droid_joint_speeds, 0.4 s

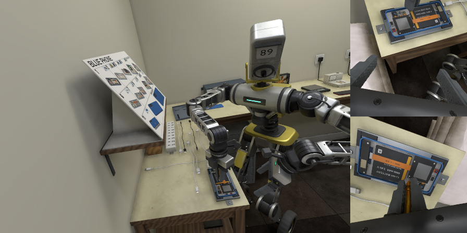R joints 92 -2 -92 65 -87 89 -108, 481 62 62, 0 0 -100, 9 100 0, 9. L joints 50 71 -51 122 94 -61 -24, 406 189 67, 25 -56 -79, -92 -40 0, 107. Torso joints 331. Base. Camera 899 425 612, -51 -75 -41, -77 62 -17

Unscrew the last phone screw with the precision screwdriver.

[0.01, 0.01, -0.01, 0.01, 0.02, -0.02, 2.02, 1.00, 0.00, 0.00, 0.00, 0.00, 0.00, 0.00, 0.00, 0.02, 0.000, 0.000, 0.000, 0.000]
